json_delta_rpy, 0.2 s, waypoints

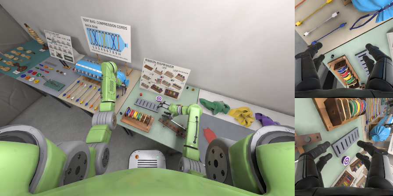R 442 -114 118, 34 65 -68, 49 49 72, 67, tips 18 -42 147, 18 42 147, -18 42 146, -18 -42 147. L 585 244 169, 7 5 -100, 60 -80 0, 110, tips 18 63 147, 18 -63 147, -18 -62 147, -18 63 147. Base. Head 0 57. Camera 103 0 821, 54 0 -84, 0 -100 0

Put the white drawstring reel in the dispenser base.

{"right": {"position": {"x": 4.5, "y": -23.4, "z": -1.2}, "rotation": {"roll": 7.2, "pitch": 7.6, "yaw": -12.6}, "grip": 0.54, "thumb": {"thumb_x": 0.0, "thumb_y": -0.7, "thumb_z": 0.0}, "index": {"index_x": 0.0, "index_y": 0.8, "index_z": 0.0}, "middle": {"middle_x": 0.0, "middle_y": 0.3, "middle_z": 0.0}}, "left": {"position": {"x": 0.6, "y": -0.3, "z": -0.6}, "rotation": {"roll": -0.3, "pitch": 0.1, "yaw": 0.1}, "index": {"index_x": 0.0, "index_y": -0.1, "index_z": -0.1}, "middle": {"middle_x": 0.0, "middle_y": 0.5, "middle_z": -0.1}, "ring": {"ring_x": 0.0, "ring_y": 0.4, "ring_z": -0.1}}, "base": {"forward": -0.2, "left": 0.5, "turn_left": 0.0}, "head": {"pan": -0.2, "tilt": 0.0}}
